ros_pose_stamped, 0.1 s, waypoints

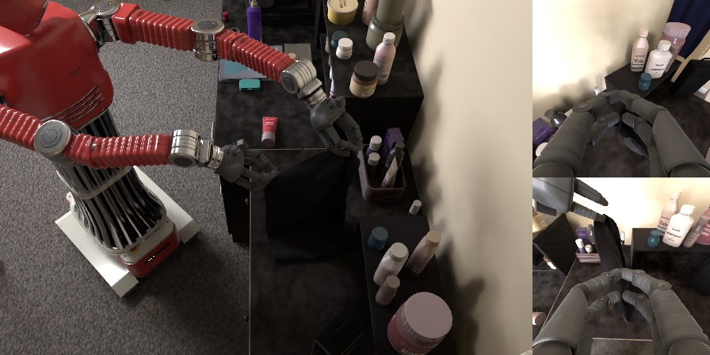R 777 205 308, 58 62 -53, 74 -68 1, 0, tips 18 -4 147, 18 5 147, -18 9 145, -18 -8 146. L 888 406 333, 84 1 -54, 0 -100 0, 0, tips 19 3 148, 18 -6 149, -18 -9 147, -18 9 147. Camera 1248 -284 1300, -39 40 -83, 72 70 0
right_pose: {position: {x: 0.7767, y: 0.2045, z: 0.3084}, orientation: {x: -0.801, y: -0.353, z: -0.444, w: 0.192}}
right_gripper: {position: 0.0000}
right_thumb: {thumb_x: 0.0184, thumb_y: -0.0039, thumb_z: 0.1467}
right_index: {index_x: 0.0184, index_y: 0.0055, index_z: 0.1473}
right_middle: {middle_x: -0.0184, middle_y: 0.0087, middle_z: 0.1453}
right_ring: {ring_x: -0.0184, ring_y: -0.0076, ring_z: 0.1456}
left_pose: {position: {x: 0.8885, y: 0.4056, z: 0.3333}, orientation: {x: -0.878, y: -0.001, z: -0.479, w: 0.003}}
left_gripper: {position: 0.0000}
left_thumb: {thumb_x: 0.0190, thumb_y: 0.0027, thumb_z: 0.1475}
left_index: {index_x: 0.0184, index_y: -0.0064, index_z: 0.1488}
left_middle: {middle_x: -0.0184, middle_y: -0.0086, middle_z: 0.1471}
left_ring: {ring_x: -0.0184, ring_y: 0.0090, ring_z: 0.1472}

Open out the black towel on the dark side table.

right_pose: {position: {x: 0.7567, y: 0.2072, z: 0.3303}, orientation: {x: -0.802, y: -0.349, z: -0.444, w: 0.193}}
right_thumb: {thumb_x: 0.0184, thumb_y: 0.0218, thumb_z: 0.1307}
right_index: {index_x: 0.0184, index_y: -0.0313, index_z: 0.1216}
right_middle: {middle_x: -0.0184, middle_y: -0.0233, middle_z: 0.1250}
right_ring: {ring_x: -0.0184, ring_y: 0.0253, ring_z: 0.1245}
left_pose: {position: {x: 0.8733, y: 0.4049, z: 0.3522}, orientation: {x: -0.879, y: -0.005, z: -0.478, w: 0.002}}
left_thumb: {thumb_x: 0.0188, thumb_y: -0.0240, thumb_z: 0.1303}
left_index: {index_x: 0.0184, index_y: 0.0335, index_z: 0.1210}
left_middle: {middle_x: -0.0184, middle_y: 0.0268, middle_z: 0.1237}
left_ring: {ring_x: -0.0184, ring_y: -0.0280, ring_z: 0.1236}
